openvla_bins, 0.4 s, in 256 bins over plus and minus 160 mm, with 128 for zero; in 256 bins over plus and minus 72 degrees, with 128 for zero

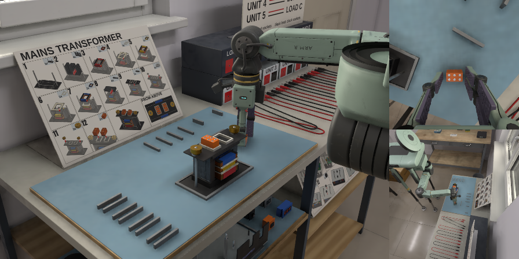R 128 14 1044, 0 90 44, 26 -43 87, 48. Base. Camera 512, 0 -90 -44

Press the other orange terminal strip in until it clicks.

128 128 128 128 128 128 13 128 128 128
